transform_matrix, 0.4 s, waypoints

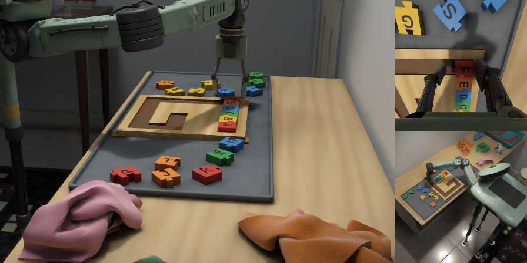R 731 161 58, 0 0 -100, 100 1 0, 63. Base. Camera 826 -1457 517, -11 93 -34, 99 12 1
matrix: -0.014 1.000 0.000 0.731 1.000 0.014 0.002 0.161 0.002 0.000 -1.000 0.058; gripper: 0.063
base: 0.000 0.000 0.000

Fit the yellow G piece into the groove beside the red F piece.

matrix: 0.028 1.000 0.001 0.677 1.000 -0.028 0.003 0.211 0.003 0.001 -1.000 0.075; gripper: 0.047
